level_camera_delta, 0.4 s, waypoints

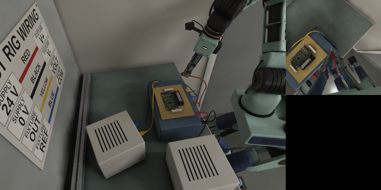R 170 453 580, -28 95 12, 38 -1 93, 11. Base. Camera 1447, -3 71 70, 100 4 0

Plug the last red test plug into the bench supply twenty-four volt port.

R500500500499499501489 B500500615
